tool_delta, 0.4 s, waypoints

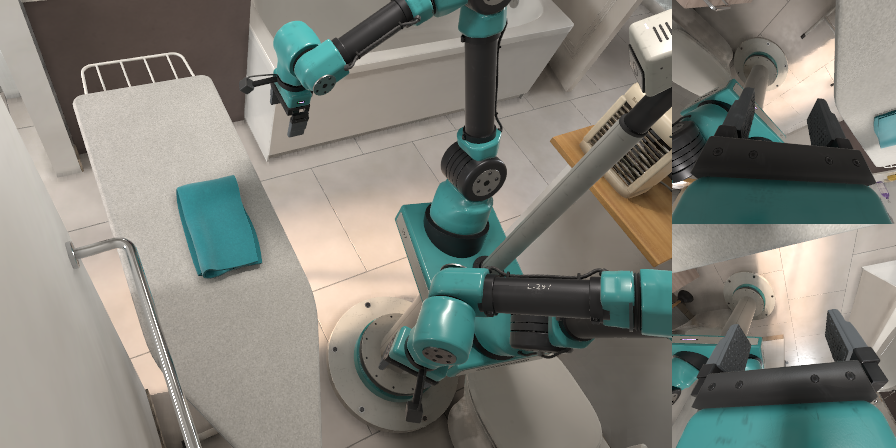R 52 848 832, -1 100 0, -44 0 90, 94. L 298 865 264, 0 100 0, -91 0 41, 66. Camera 1939, 16 83 53, 98 -19 0

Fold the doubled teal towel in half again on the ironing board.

done
